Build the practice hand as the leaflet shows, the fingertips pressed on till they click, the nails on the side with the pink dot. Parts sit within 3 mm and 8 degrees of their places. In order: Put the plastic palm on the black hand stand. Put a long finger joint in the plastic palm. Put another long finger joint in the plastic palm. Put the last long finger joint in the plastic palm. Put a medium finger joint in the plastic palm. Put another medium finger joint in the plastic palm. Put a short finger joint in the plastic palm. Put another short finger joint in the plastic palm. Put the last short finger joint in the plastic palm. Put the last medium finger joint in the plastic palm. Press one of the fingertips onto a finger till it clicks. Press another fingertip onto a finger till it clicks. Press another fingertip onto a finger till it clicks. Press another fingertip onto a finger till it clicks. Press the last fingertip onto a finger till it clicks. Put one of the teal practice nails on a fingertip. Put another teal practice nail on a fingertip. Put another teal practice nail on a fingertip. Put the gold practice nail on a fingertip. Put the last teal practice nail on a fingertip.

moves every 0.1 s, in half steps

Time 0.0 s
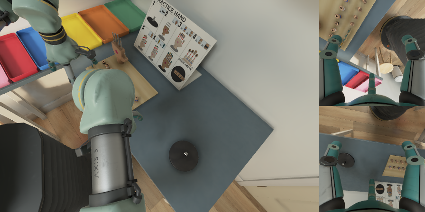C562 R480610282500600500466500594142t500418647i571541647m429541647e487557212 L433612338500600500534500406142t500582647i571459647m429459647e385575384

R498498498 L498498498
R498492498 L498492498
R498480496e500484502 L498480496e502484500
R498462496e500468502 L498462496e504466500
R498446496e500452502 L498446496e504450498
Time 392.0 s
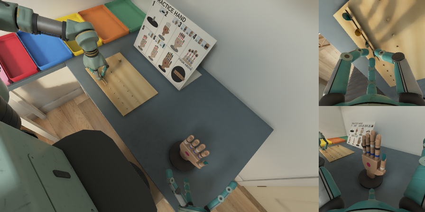C562 R541628258515500599586550487142t500391627i596555629m404555629e515633132 L437658374500600500575500566016t500516647i514492647m486492647e375573353

Lt500495500
Lt500495500i496503500m505503500
Lt500495500i495503500m505503500
Lt500495500i495503500m505503500
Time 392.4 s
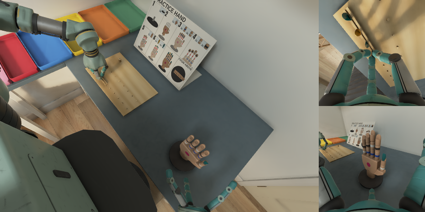C562 R541628258515500599586550487142t500391627i596555629m404555629e515633132 L437658374500600500575500566005t500510647i510495647m491495647e375573353

Lt500495500i495503500m505503500
Lt500497498i496502497m504502497
Lt500494496i493505494m508505494
Lt500491494i489507492m511507492
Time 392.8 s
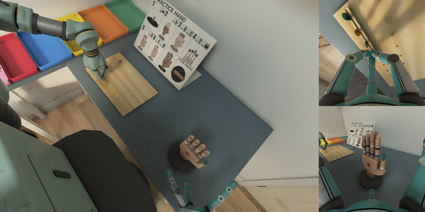C562 R541628258515500599586550487142t500391627i596555629m404555629e515633132 L437658374500600500575500566002t500509647i508495647m492495647e375573353

Lt500492495i490506493
L500498496m510506494
L502498496i491506494
Li491506495
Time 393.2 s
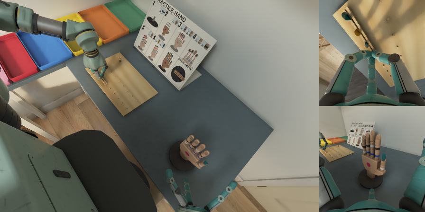C562 R541628258515500599586550487142t500391627i596555629m404555629e515633132 L437658374500600500575500566000t500508646i507496646m493496646e376573353

hold
hold
L500494498
L498490498
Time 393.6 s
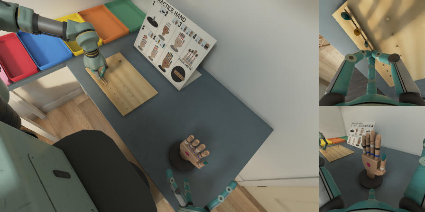C562 R541628258515500599586550487142t500391627i596555629m404555629e515633132 L437658374500600500575500566000t500508646i507496646m493496646e376573353

L500480498
L500472498
L500462498
L498454498i492507495m509507494
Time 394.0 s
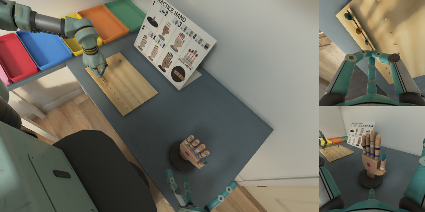C562 R541628258515500599586550487142t500391627i596555629m404555629e515633132 L437654374500600500575500566000t500508646i507496646m493496646e375572352

L498444498
L500434494
L509428491
L517422485
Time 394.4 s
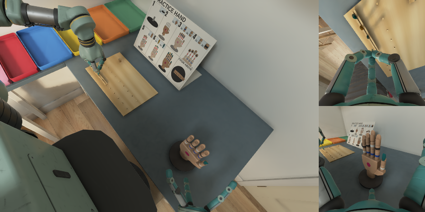C562 R541628258515500599586550487142t500391627i596555629m404555629e515633132 L438643373500600501575500566000t500508646i507496646m493496646e372570351

L530420476
L540420462
Re502500500 L551426451e537480522
L562436440e550476527
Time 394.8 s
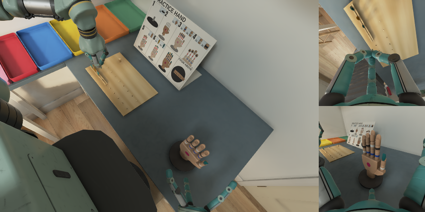C562 R541628258515500599586550487142t500391627i596555629m404555629e515633132 L445628367500600501576500566000t500508646i507496646m493496646e376568353

L570446432
L577456426
L583464423
L585466421
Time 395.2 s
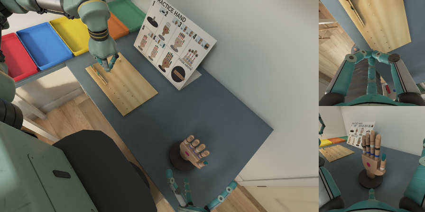C562 R541628258515500599586550487142t500391627i596555629m404555629e515633132 L459620355500600501575500566000t500508646i507496646m493496646e390564359

L587468421498498500500m508507494
L585468423
L585466423
L583466423e618474509
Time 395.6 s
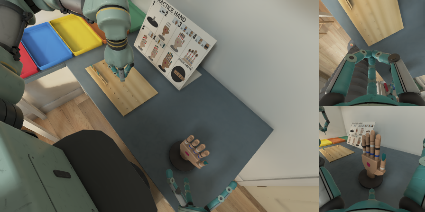C562 R541628258515500599586550487142t500391627i596555629m404555629e515633132 L475614340499600500575500566000t500509646i507496646m493496646e411560364

L583464421
L581466419i494506496m506507496
L581466419
L581468421500498498500
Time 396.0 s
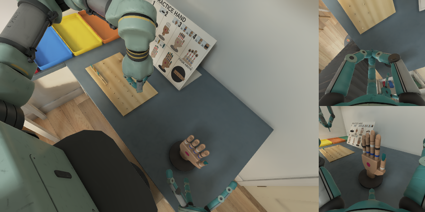C562 R541628258515500599586550487142t500391627i596555629m404555629e515634132 L491608325499600500575500566000t500509646i506496646m494497646e434555364

L581470423
L581472423
L579478423
L577480424
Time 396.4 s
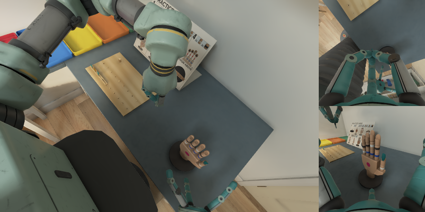C562 R541628258515500599586550487142t500391627i596555629m404555629e515634132 L507603311499600501574500567000t500509646i506496646m494497646e456552357

L573482426
L568482430498498498500
L562488434
L554496439
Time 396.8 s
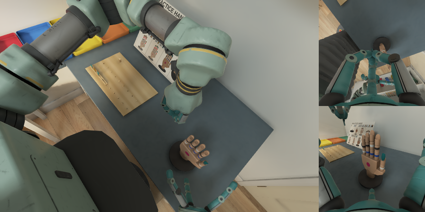C562 R541628258515500599586550487142t500391627i596555629m404555629e515634132 L521600298500600500574500567000t500509646i506496646m494497646e473550348

L549500445t500491496i495507496
L545502451
L541504456
L534508460
